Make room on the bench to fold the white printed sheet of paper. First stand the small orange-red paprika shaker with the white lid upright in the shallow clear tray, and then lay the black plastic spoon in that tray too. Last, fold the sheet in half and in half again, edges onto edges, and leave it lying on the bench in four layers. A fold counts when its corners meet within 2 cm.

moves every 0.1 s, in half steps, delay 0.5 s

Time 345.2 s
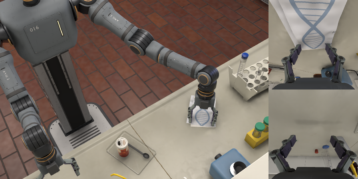C551 R417754354514596477585500553106e372741426 L549781427494596472597500478081e490725495

L504464544517500496500
L511478568528500494500
L515488579532500493500
L512506564526500494500
L505524542517500496500
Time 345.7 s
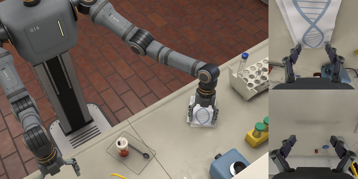C551 R418754353514596477585500553106e372741426 L550777428494596473597500478080e490725495

L499524520
L496514507
hold
hold
hold
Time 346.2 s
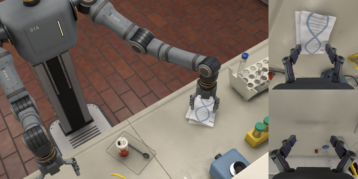C551 R417754354514596477585500553106e372741426 L553775441498600491597500478080e491726498

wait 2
L498510502
L497522503
L495530503
L495528503
L496520501
hold
